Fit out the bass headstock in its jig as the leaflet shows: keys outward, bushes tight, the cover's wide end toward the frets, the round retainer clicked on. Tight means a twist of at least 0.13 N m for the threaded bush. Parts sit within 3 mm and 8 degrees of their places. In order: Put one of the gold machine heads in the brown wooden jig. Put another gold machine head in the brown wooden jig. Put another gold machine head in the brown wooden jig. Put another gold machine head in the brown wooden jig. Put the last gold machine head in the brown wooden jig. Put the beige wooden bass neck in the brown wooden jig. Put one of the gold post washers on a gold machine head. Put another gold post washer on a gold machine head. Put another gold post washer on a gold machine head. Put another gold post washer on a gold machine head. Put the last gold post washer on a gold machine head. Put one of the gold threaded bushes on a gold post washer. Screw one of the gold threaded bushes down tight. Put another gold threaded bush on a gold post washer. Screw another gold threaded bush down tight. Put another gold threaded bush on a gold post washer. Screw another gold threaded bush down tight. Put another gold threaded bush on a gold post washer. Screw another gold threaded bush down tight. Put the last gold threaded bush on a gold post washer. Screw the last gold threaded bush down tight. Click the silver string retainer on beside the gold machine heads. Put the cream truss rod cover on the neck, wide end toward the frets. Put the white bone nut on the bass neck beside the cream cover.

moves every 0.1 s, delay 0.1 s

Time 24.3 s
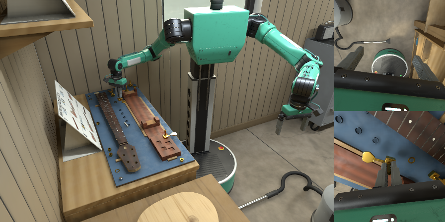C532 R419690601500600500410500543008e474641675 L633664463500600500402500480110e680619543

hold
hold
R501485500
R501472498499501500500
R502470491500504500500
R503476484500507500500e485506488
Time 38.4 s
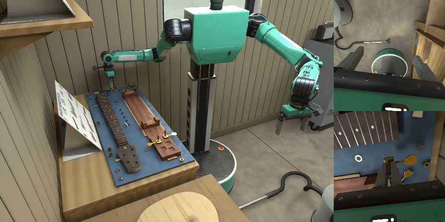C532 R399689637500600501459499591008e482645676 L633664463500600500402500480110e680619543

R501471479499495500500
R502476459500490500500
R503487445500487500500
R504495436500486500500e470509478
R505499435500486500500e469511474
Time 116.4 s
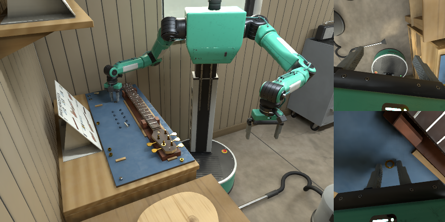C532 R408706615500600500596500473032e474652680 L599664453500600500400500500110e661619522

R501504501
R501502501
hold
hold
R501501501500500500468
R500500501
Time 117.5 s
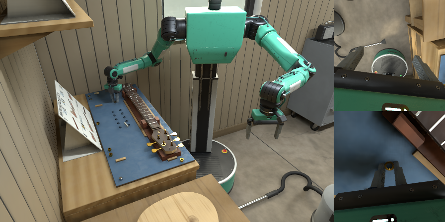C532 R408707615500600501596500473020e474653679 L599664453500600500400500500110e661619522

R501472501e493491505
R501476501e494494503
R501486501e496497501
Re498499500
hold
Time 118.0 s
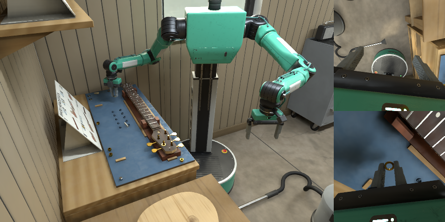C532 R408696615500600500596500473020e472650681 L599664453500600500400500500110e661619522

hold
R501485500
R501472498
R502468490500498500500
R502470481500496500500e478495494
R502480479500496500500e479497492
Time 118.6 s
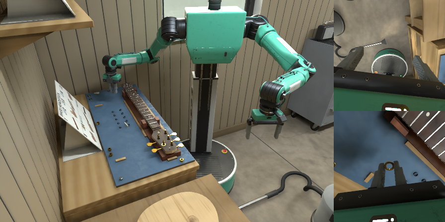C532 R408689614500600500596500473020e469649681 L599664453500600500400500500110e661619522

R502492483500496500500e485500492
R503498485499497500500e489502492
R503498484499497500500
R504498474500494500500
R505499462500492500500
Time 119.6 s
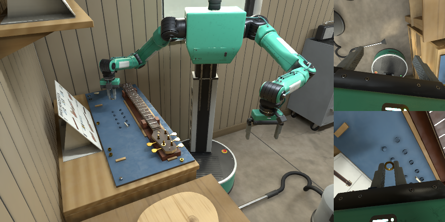C532 R413682579500600500600500498020e446650661 L599664453500600500400500500110e661619522

R507499483500496500500
R506499486500497500500
R507499483499496500500
R511498472499493500500e484498478
R516499463500491500500e479496469
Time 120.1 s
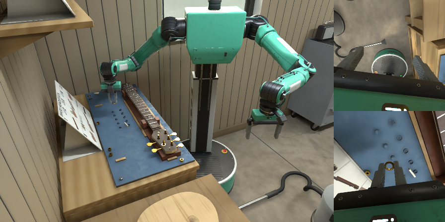C532 R417682565500600500600500509020e440651652 L599664453500600500400500500110e661619522

R520498459500490500500e479497464
R521498461499490500500
R517498470499492500500
R512498481499495500500
R510499487499496499500
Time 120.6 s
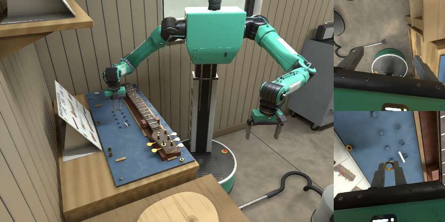C532 R426682546500600500597500525020e431650635 L599664453500600500400500500110e661619522

R509499488500497500500
R514499481500495500500
R521498473500492500500
R528498466499490500500
R531498464499490500500
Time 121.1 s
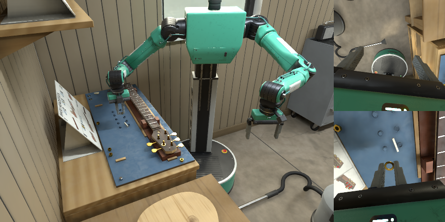C532 R434682534500600501594500535020e429650624 L599664453500600500400500500110e661619522

R528498471499491500500e499501464
R523498479499493500500
R515499488500496499500
R511499492500497499500
R515499488500496500500
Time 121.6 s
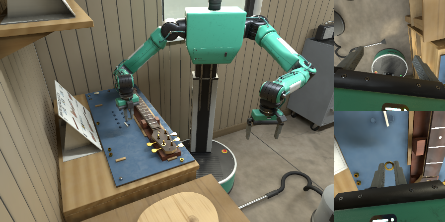C532 R447682520500600500588500548020e429651608 L599664453500600500400500500110e661619522

R523499482500494500500
R533499474499491500500
R542498468499489500500
R549498467500488500500
R553498467500488500500
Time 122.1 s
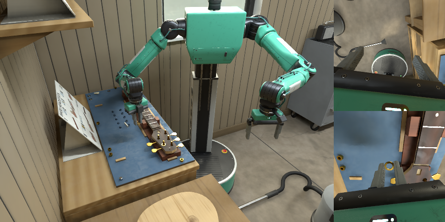C532 R462682508500600500580500560020e435655592 L599664453500600500400500500110e661619522

R550498470499488500500
R543500475499490500500e523503465
R528508486499494500500
R513514494499497500500
R504511499
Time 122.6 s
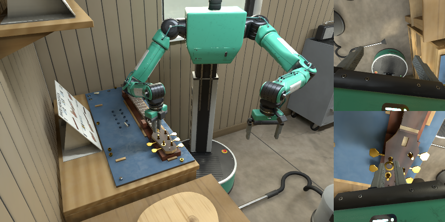C532 R485683494500600500567500574020e448659573 L599664453500600500400500500110e661619522

hold
hold
hold
R500505502
R499512502
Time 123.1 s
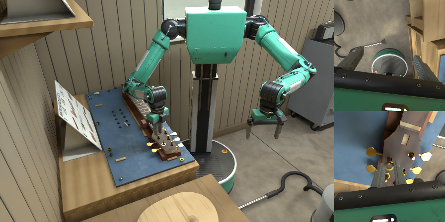C532 R487687493500600500566500575020e449659574 L599664453500600500400500500110e661619522

R499515502
R500515501
R501511501
R501506501
R501503501
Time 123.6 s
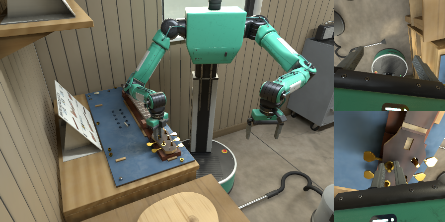C532 R486694493500600500566500575020e449661576 L599664453500600500400500500110e661619522

hold
hold
R500499501500500500515
R500499501500500500508
hold
R501499502500500500500
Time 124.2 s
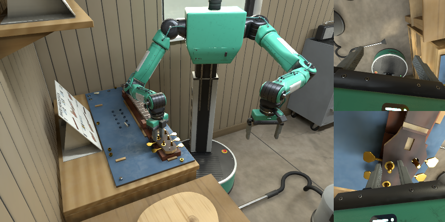C532 R486695493500600500566500575035e449661576 L599664453500600500400500500110e661619522

hold
hold
R500492501
R500478501
R500470501
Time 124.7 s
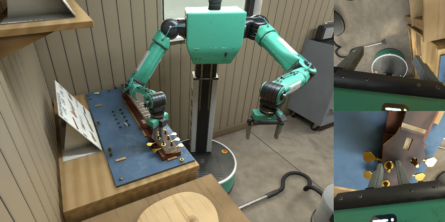C532 R486693494500600500566500575028e449661576 L599664453500600500400500500110e661619522

R501471501e497492488
R501479501
R500490501
hold
hold
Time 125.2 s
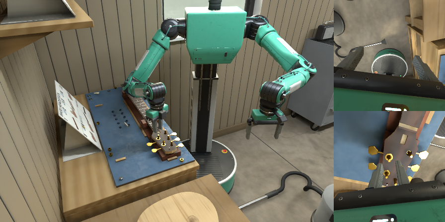C532 R486682494500600500566500575028e448658572 L599664453500600500400500500110e661619522

R501499501
Re495494496
Re483483495
Re476474493
Re475471492
Re477471492
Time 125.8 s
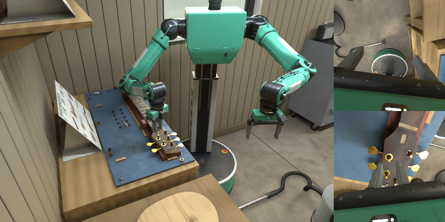C532 R486682493500600500566500575028e442652571 L599664453500600500400500500110e661619522

Re480471492
Re484474492
hold
hold
hold
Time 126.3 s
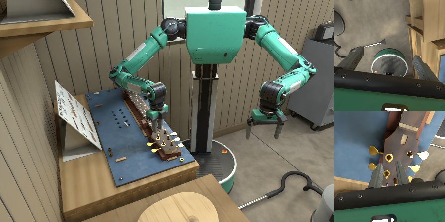C532 R486682493500600500566500575028e432639568 L599664453500600500400500500110e661619522

R489499506500497500500
R474499511500493500500e483487515
R460499517500490500500e475479524
R450499520500488500500e472474531
R443499524500486500500
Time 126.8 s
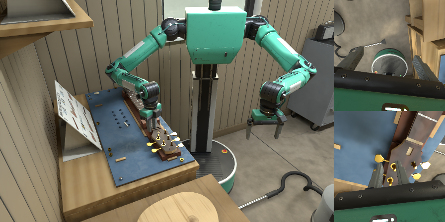C532 R476682497500600500559500580028e424633575 L599664453500600500400500500110e661619522

R442499526500485500504
R442499528500484500500
R445499528500484500500
R453499526500487500500
R464498522500490500500
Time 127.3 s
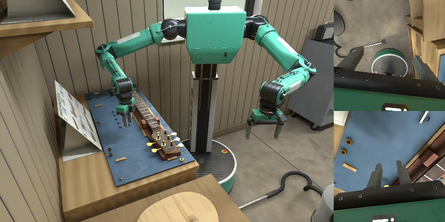C532 R444682510500600500534500594032e409612596 L599664453500600500400500500110e661619522

R476498516500493500500
R485499511501495500500
R487500510501496501500
R484499512500495501500
R476499520500492500500
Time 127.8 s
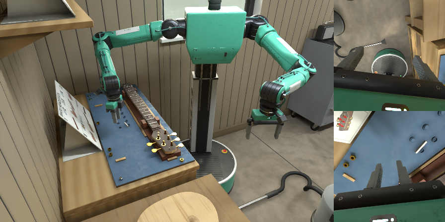C532 R430682518500600500521500598032e405599603 L599664453500600500400500500110e661619522

R467499528500489500500
R461498535500487500500
R459498538500486500500
R465498534500487500500
R475498527500490500500
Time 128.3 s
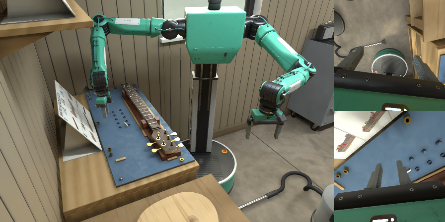C532 R411682533500600500500500600032e405575610 L599664453500600500400500500110e661619522

R485499518500494500500
R490499512500496500500
R489499515500495500500
R485499521500494500500
R478499531500490500500
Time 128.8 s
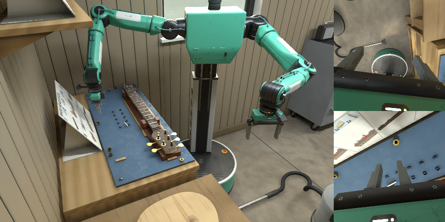C532 R401682542500600500486500599032e406565612 L599664453500600500400500500110e661619522

R472499541500487500500
R471498545500486500500
R473498545500486501500
R479499537500489501500
R486499527500493500500
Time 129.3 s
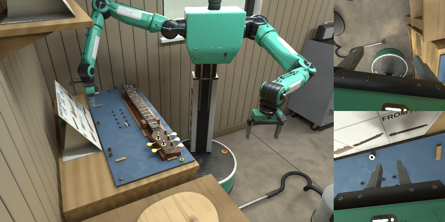C532 R386682563500600500464500593032e409555617 L599664453500600500400500500110e661619522

R492499518500495500500
R495499514500496500500
R492499520501495500500
R488498529501492500500
R484498542500489500500
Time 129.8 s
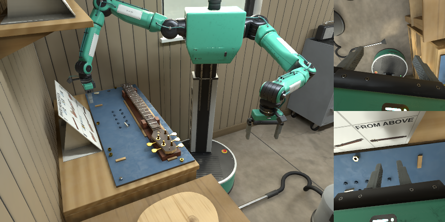C532 R380682573500600500455500589032e410553622 L599664453500600500400500500110e661619522

R481499553499486500500
R480499559500485501500
R481499563500485501500
R484499563500485500500
R486500561500485500500
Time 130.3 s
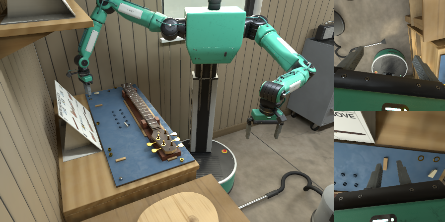C532 R368682602500600500433500574032e413552635 L599664453500600500400500500110e661619522

R489506551500487500500
R491514539501490500500
R495524523
R498530509500498501500
R500529502500499501500
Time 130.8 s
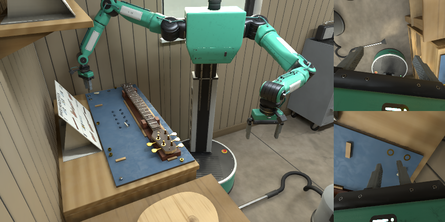C532 R362689626501600500419500559032e414560647 L599664453500600500400500500110e661619522

R501523501
R501512501
R501502501
hold
hold
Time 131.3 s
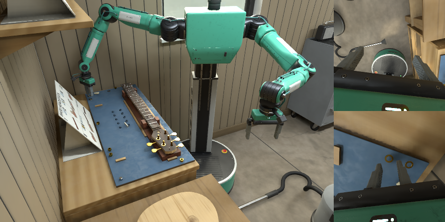C532 R361699627500600500419500559032e411567644 L599664453500600500400500500110e661619522

hold
hold
R499509499
R498518498
R499518498
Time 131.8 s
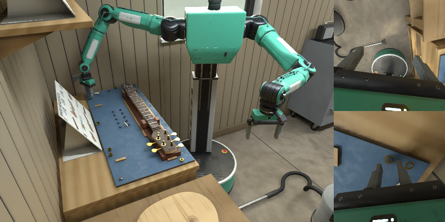C532 R361702626500600500419500559032e411569644 L599664453500600500400500500110e661619522

R499512500
R500507501
R502504501
R502502501
hold
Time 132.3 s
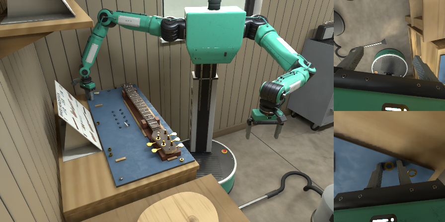C532 R360707626499600500419500559032e409574641 L599664453500600500400500500110e661619522

hold
hold
R501501501500500500468
R501500501
R501499501
hold
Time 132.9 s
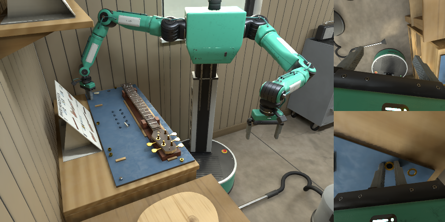C532 R361707626500600500419500559020e409574641 L599664453500600500400500500110e661619522

hold
hold
R501499501500500500514
R501499501500500500480
R501491501
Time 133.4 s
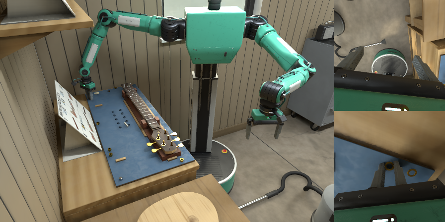C532 R361707626500600500419500559023e409574641 L599664453500600500400500500110e661619522

R501480500
R501473502
R501474501
R501482501
R500492501
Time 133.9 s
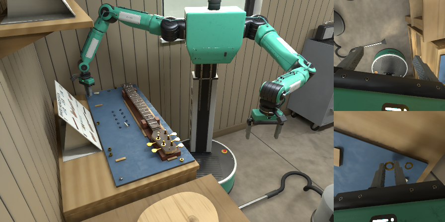C532 R361698626500600500419499559020e412567644 L599664453500600500400500500110e661619522

R500498501
hold
hold
hold
hold
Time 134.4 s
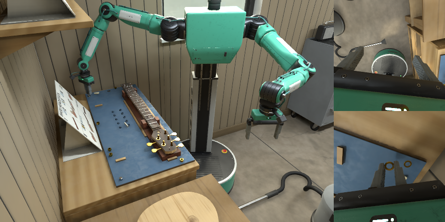C532 R360696626500600500419500559020e412566645 L599664453500600500400500500110e661619522

R502499501
hold
hold
R501496501
R501485500
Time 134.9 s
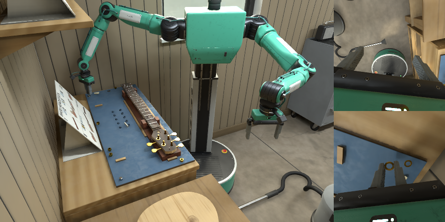C532 R361696626500600500419500559020e412565645 L599664453500600500400500500110e661619522

R503473497
R508468484
R513470468
R518481452
R521493443
